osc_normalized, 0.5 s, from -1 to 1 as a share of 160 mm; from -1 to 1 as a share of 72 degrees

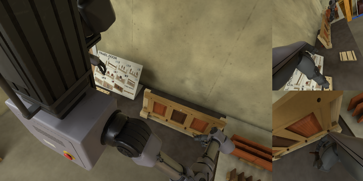R 436 -457 134, -8 83 -55, 69 -35 -63, 2, tips 15 33 109, 21 54 110, 5 44 63, -12 43 55, -28 41 51. L 440 260 373, 0 1 -100, -50 87 1, 96, tips 15 12 123, 26 -105 124, 5 -106 125, -16 -106 122, -40 -102 103. Base. Camera -195 -339 1141, 60 29 -74, 45 -89 2

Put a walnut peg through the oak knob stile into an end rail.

[0.060, -0.130, 0.180, 0.128, 0.227, -0.291, 1.00, -0.005, -0.008, 0.002, 0.000, 0.013, 0.009, 0.000, -0.001, 0.009, -0.001, -0.007, 0.013, -0.001, -0.007, 0.013, 0.000, 0.000, 0.000, 0.000, 0.000, 0.000, -1.00, 0.000, 0.000, 0.000, 0.000, 0.000, 0.000, 0.000, 0.000, 0.000, 0.000, 0.000, 0.000, 0.000, 0.000, 0.000, 0.000, 0.000, 0.000]
